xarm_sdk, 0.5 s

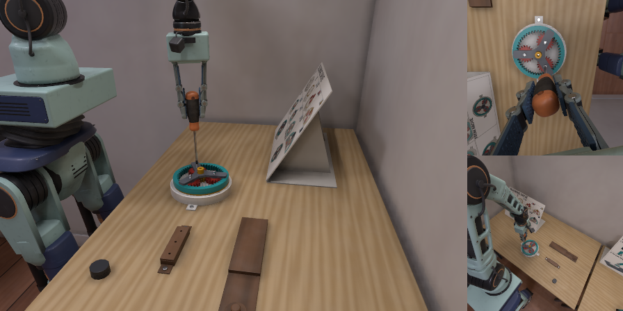R 343 93 217, 1 1 -100, -96 -27 -1, 31. Base. Camera 600 -701 466, -17 89 -42, 98 19 -1
arm.set_servo_cartesian([342.8, 93.0, 216.5, -179.5, 0.3, -74.3])
arm.set_gripper_position(193)
base.move(0.0, 0.0, 0.0)

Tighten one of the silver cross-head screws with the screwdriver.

arm.set_servo_cartesian([340.7, 93.7, 214.5, -180.2, 0.1, -121.7])
arm.set_gripper_position(124)
base.move(-0.1, 0.1, 0.0)
